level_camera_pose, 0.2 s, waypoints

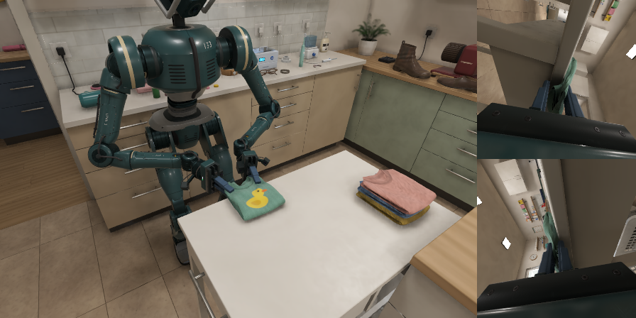R -29 574 643, 71 9 -70, -6 100 6, 8. L 62 589 695, 24 10 -96, 7 -99 -8, 28. Base. Camera 1402, 0 57 82, 100 0 0
R493643411571509430494600506008 L516647424524510404507401492028 B500500500

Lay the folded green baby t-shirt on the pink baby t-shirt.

R492643411571508430494600506005 L516644424525506403505400495018
